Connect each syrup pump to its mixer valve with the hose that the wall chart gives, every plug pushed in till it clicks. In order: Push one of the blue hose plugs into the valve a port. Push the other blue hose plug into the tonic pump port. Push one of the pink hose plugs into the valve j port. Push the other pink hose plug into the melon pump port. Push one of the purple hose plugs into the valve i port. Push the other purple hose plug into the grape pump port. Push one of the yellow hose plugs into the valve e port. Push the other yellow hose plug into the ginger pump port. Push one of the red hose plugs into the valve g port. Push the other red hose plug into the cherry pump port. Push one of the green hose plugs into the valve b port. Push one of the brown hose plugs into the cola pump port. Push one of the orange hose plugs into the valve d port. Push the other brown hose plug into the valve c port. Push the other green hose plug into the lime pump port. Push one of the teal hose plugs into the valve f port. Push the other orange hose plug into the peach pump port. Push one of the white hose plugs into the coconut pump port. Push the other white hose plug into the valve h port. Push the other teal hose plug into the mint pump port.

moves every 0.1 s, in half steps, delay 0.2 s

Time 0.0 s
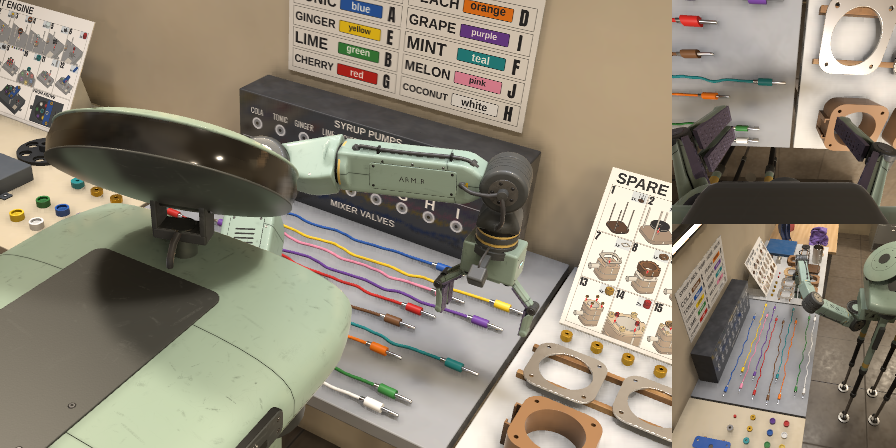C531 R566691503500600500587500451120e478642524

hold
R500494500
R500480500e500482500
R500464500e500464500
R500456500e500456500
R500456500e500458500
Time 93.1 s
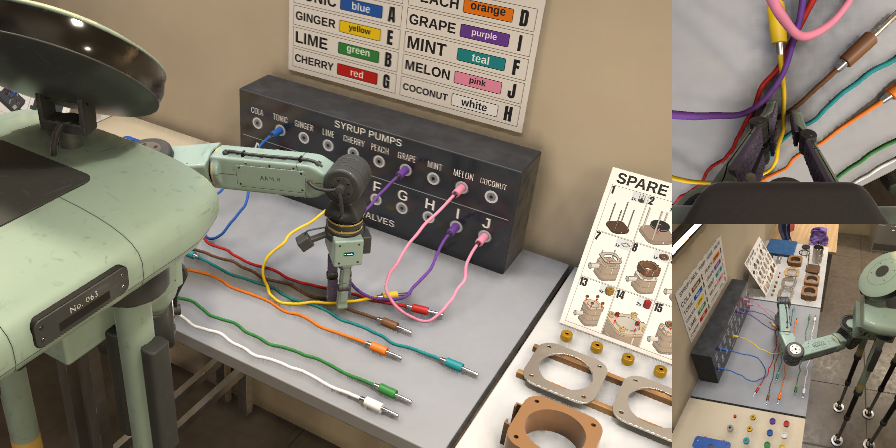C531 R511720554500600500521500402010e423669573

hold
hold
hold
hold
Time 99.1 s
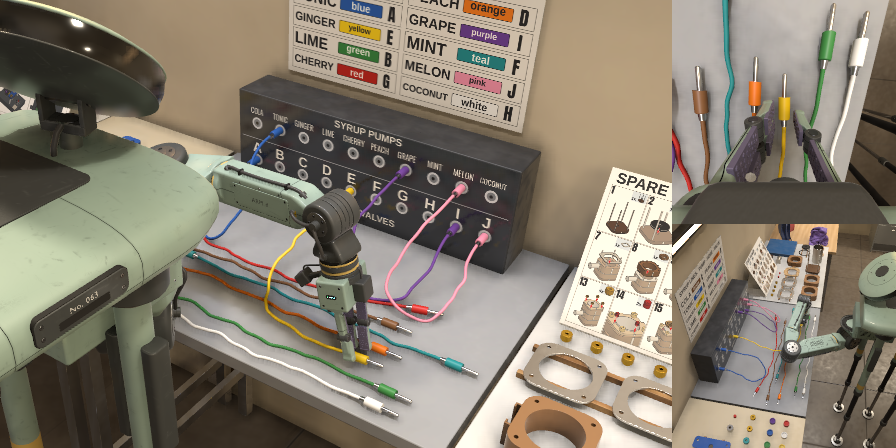C531 R516720517519598490455500411025e430672574

hold
R500504500500500500476
hold
hold
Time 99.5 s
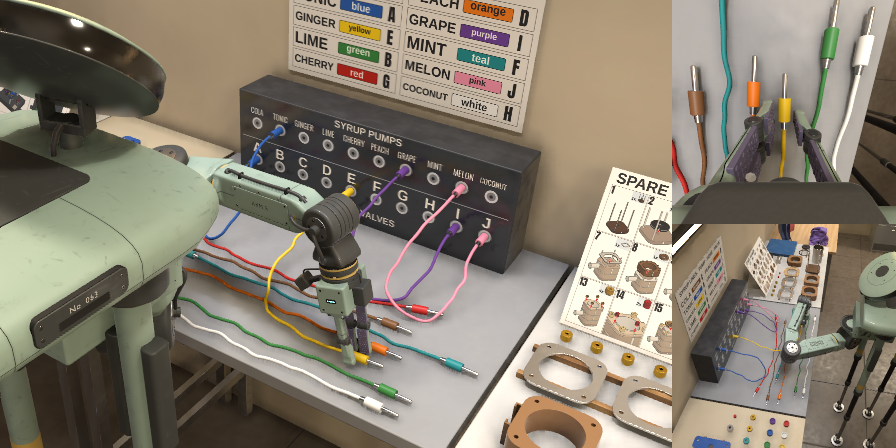C531 R516721517520598490455500411024e430673574

hold
hold
hold
hold
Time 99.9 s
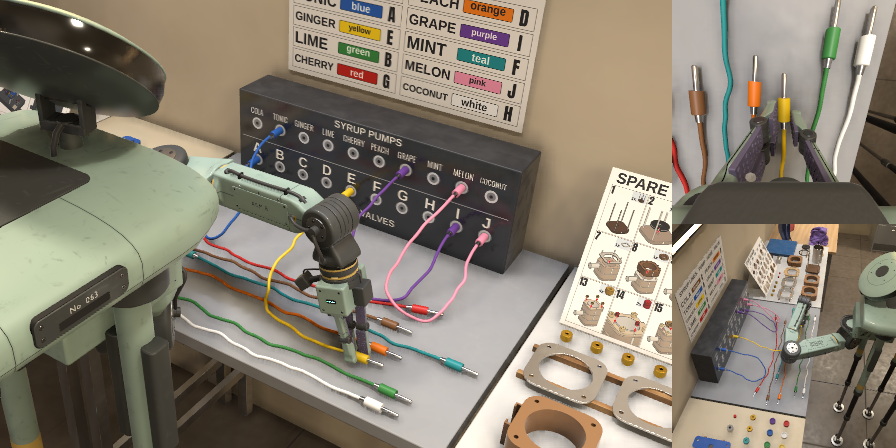C531 R516721518520598490455500411015e430673574

hold
R498474498500498502500
R497444503500492502500
R492428529500478500500
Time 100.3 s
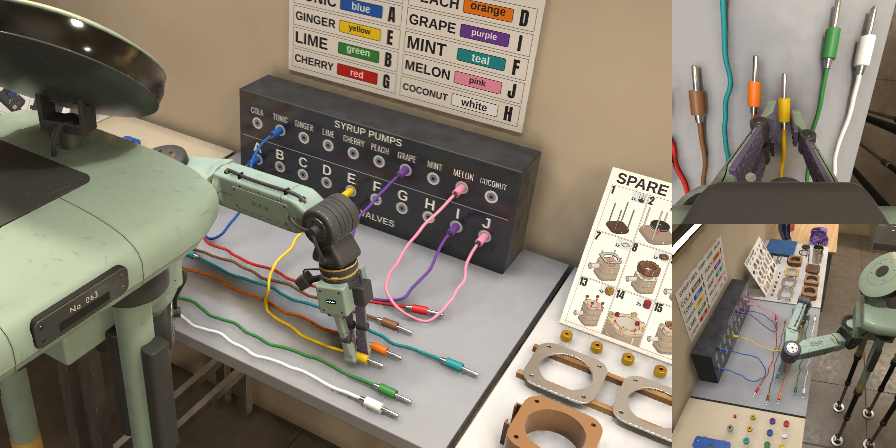C531 R516719517519598490456500410015e431672574

R482428557498468500500e447462491
R475436580498464500500
R470446592500464500500
R469452596500464500500
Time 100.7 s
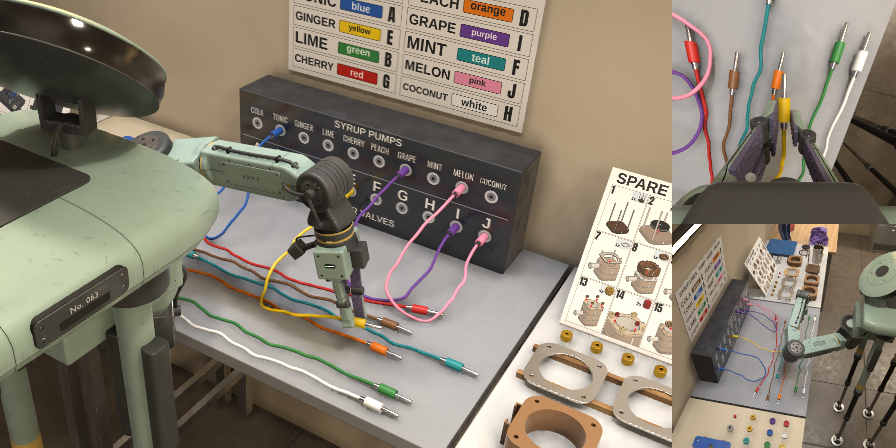C531 R513704528521597494475499403015e421664572

R469454596502464500500
R469454596502466500500e451478481
R471452598502464500500e457472481
R469452598502464500500e465476482
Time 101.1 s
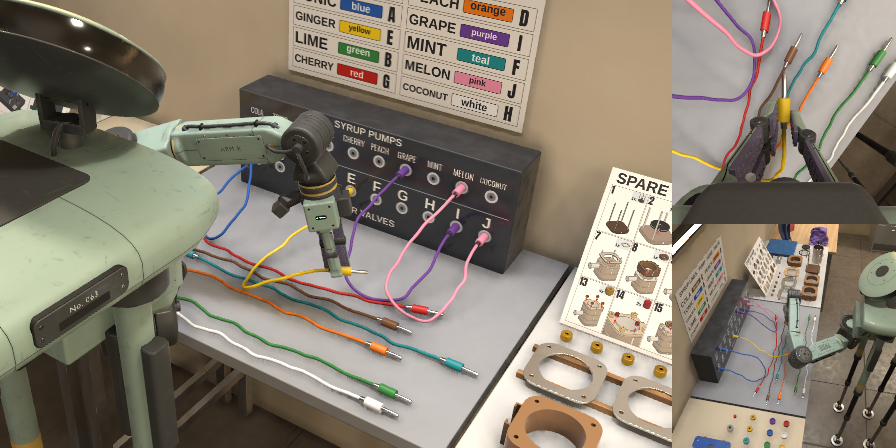C531 R506693549523597500502499400015e408662569

R469454596502466500500e473476484
R471456596500466500500
R472458594502464500500
R471462596502464500500
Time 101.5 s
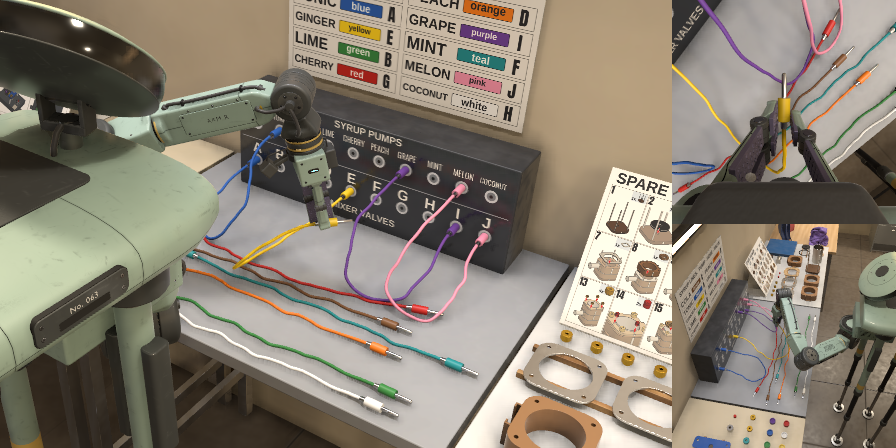C531 R499682571522597505529499404015e402657565

R468468600502464500500e494478491
R470478604502464498500e496478491
R469486606502464498500
R467490607502464500500
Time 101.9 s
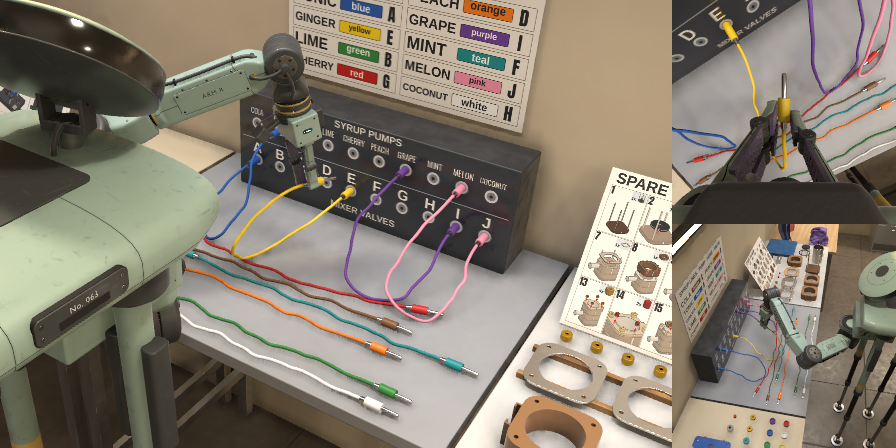C531 R493675593520597511554499416015e401652563

R467494605504466501500
R469496606504466501500e522488505
R469500608502464500500e527488506
R474518591502470500500e525502509
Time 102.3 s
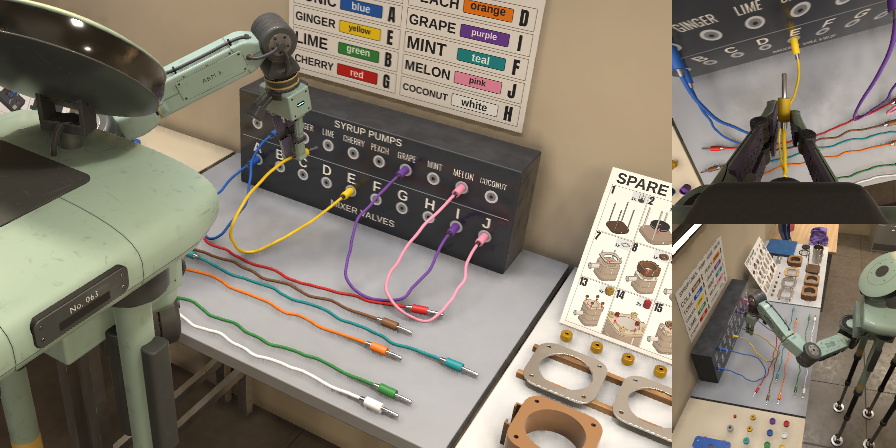C531 R485673617516597516574499433015e404650564

R480536573504476501500e514512509
R491542543504486501500
R501536516
R503522503
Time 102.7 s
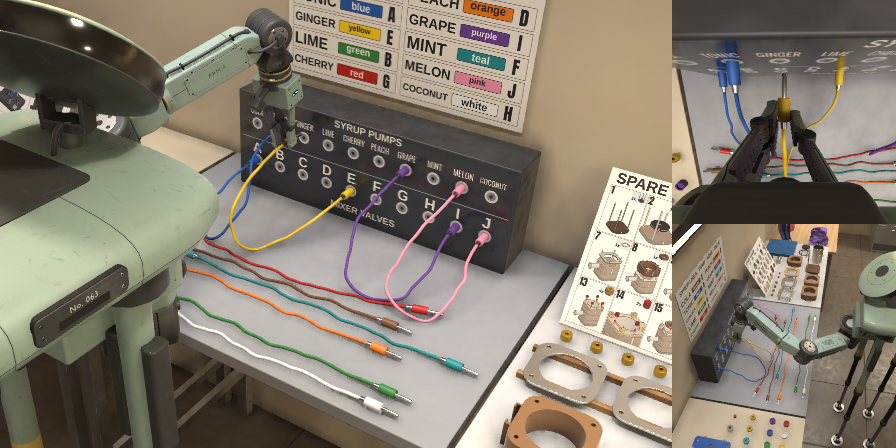C531 R480679633513597519585499448015e408652566

R502510500
hold
hold
hold
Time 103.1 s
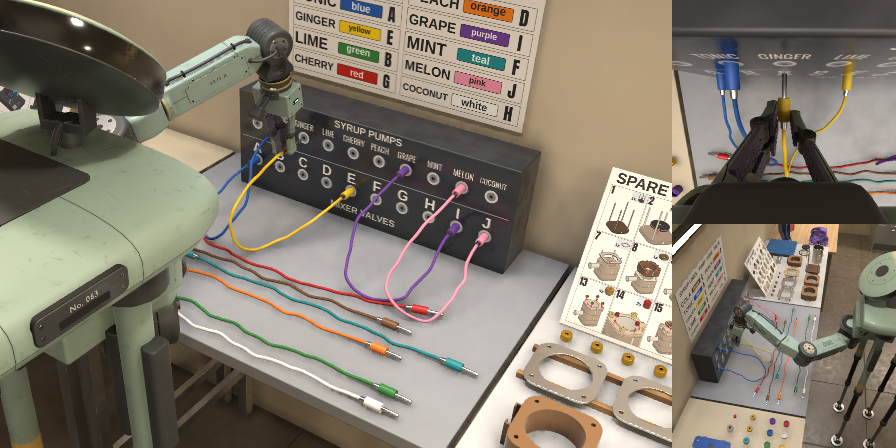C531 R481682633513597520585500448015e407654567

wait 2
R503498503
R505496507
R504496509
R506498509
R506500509
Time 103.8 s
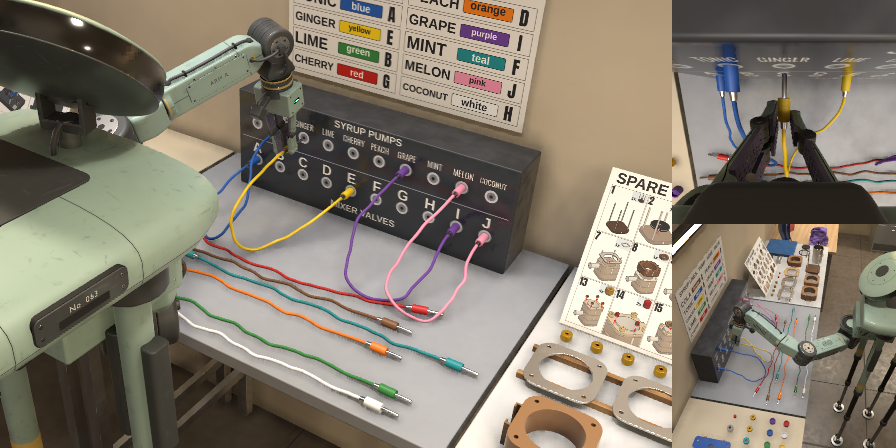C531 R481682634513597520585500448015e409654567

R506500509
R506500509
R506500509
R506500509
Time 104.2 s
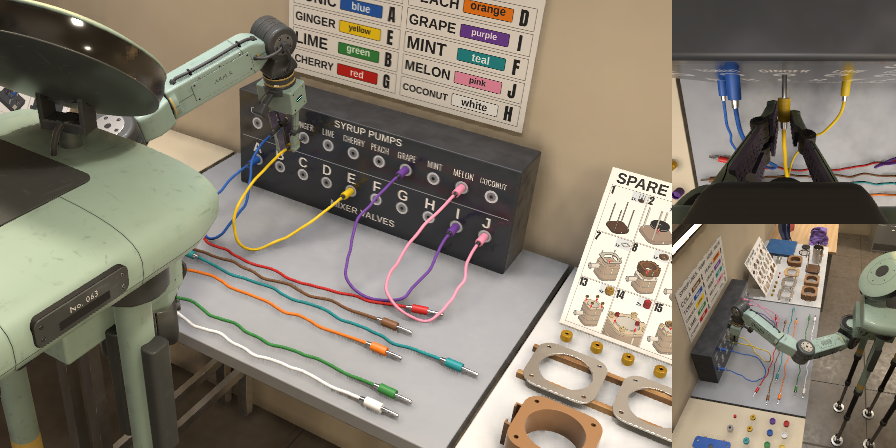C531 R483682636513597520585500447015e412654568

R506500509
R508500512
R508500512
R508500512
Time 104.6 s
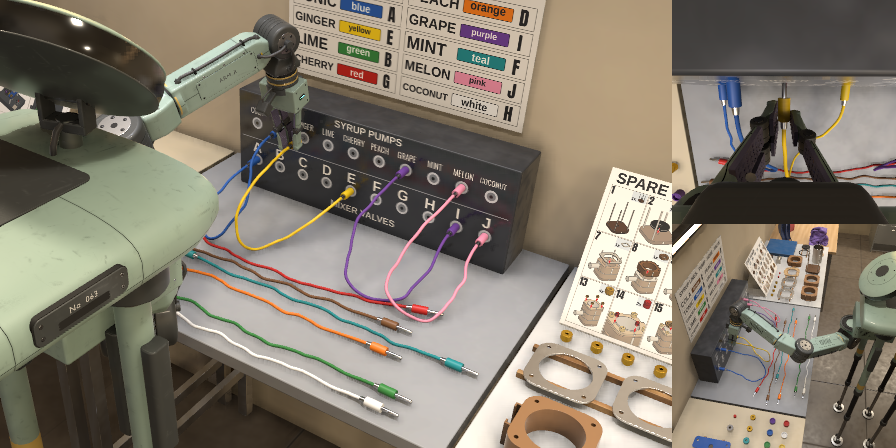C531 R484682638512597520585500448015e415654568

R508500512
R509500514
R511502517
R511502517
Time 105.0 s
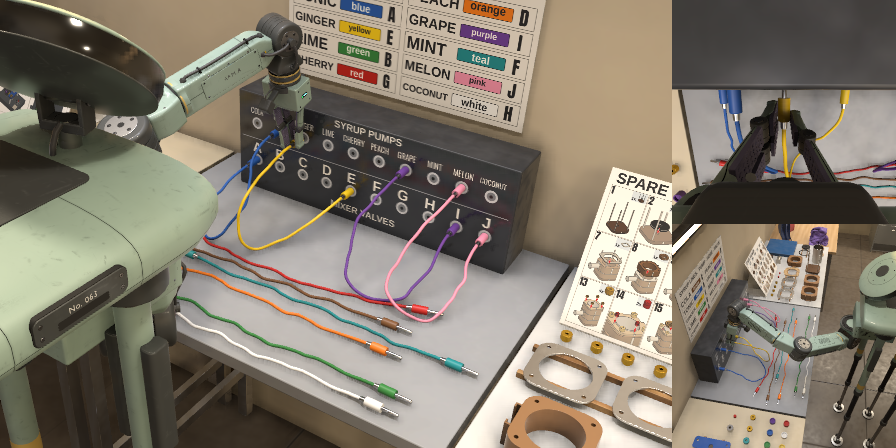C531 R485682640512597519585500447015e417654569

R511502517
R509502514
hold
hold
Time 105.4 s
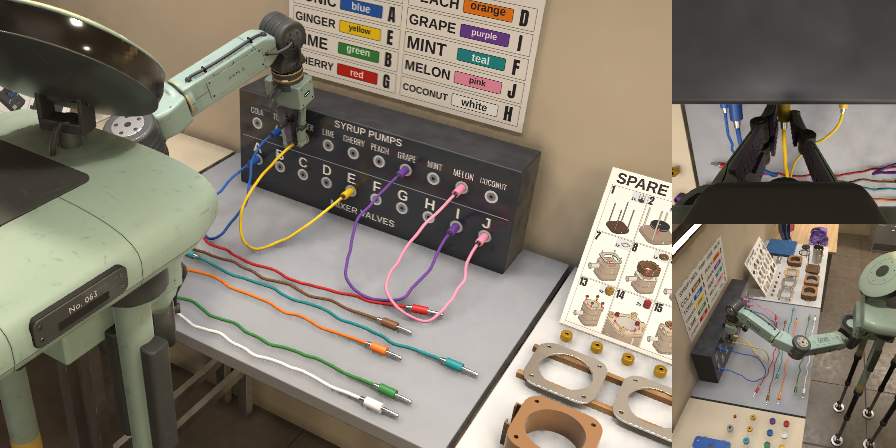C531 R486682642512597519585500447015e420654570

hold
R503502503
R498502498503500497514e482498496
R498500498502500498513e487496495
Re496500499
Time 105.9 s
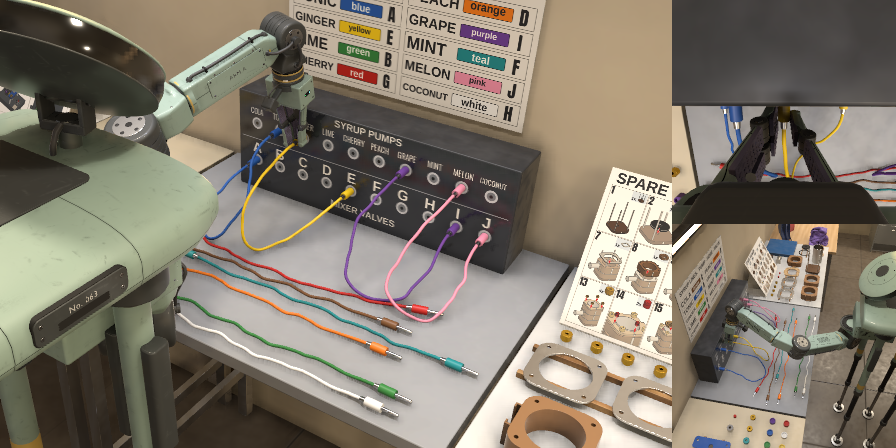C531 R486682642513597520585500448016e418653569

hold
hold
hold
R500496498
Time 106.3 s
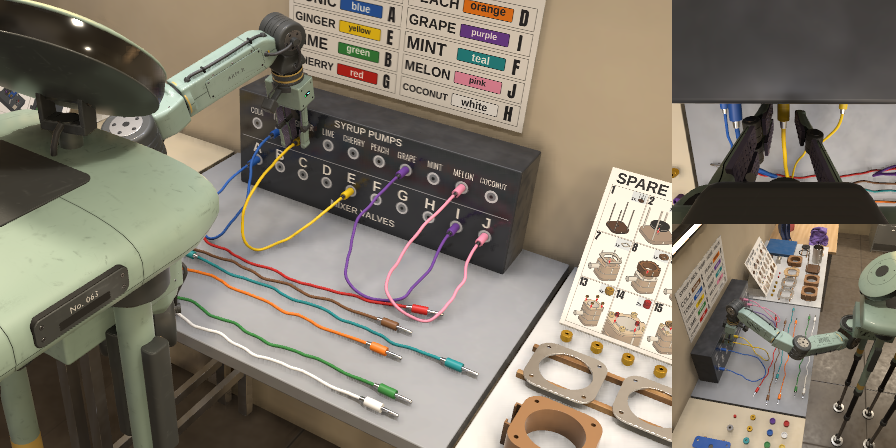C531 R486682641512597520585500448028e418653569

R499474494500502500500
R499452484500506500500
R510450455498516502500e494472489
R520462427495528503500e484476488
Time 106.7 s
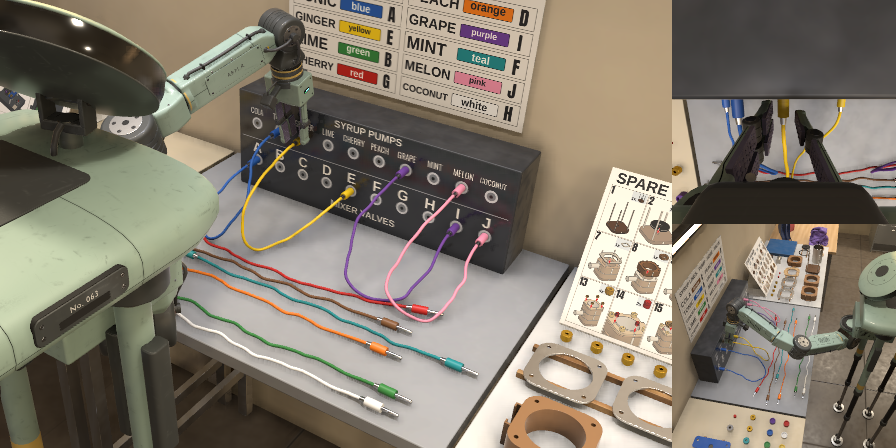C531 R486676640513597520584500446028e418651568

R526482416495534503500e479492491
R529500412495536505500e482502496
R531506411495536505500e488506499
R532506409495536505500e492506500
